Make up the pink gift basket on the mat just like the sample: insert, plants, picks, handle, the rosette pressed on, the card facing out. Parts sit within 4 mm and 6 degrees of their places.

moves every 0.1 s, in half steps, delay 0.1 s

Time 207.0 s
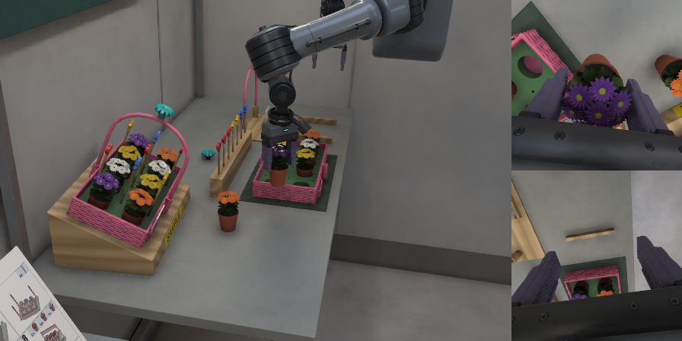C526 R569641766500600500598500480093e637555783 L518669616500600500416500445068e506573549

L493494605e457486615
L492506604e470494613
L494534592e486518598
L495556574e499534581
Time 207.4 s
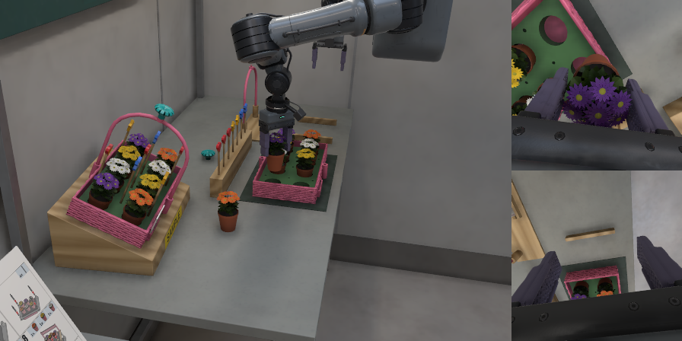C526 R569641766500600500598500480093e637555783 L516671638500600499416500445068e499572574

L498564544e506538549
L498558517
L499536501
hold
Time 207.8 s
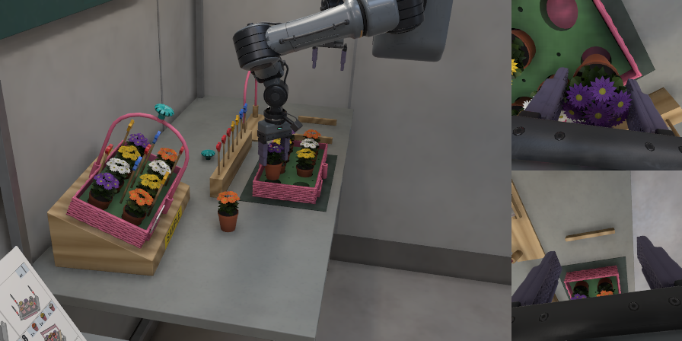C526 R569641766500600500598500480093e637555783 L516683645500600500416500445068e500579582

hold
hold
L500522500
L500544500
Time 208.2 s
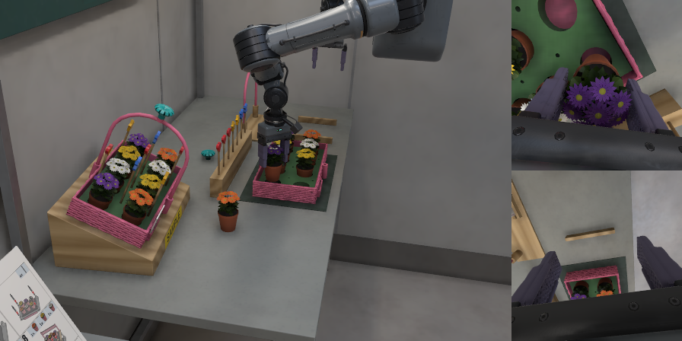C526 R569641766500600500598500480093e637555783 L516685645500600500416500446068e501581582

L503546500
L501536501
L499520501
hold
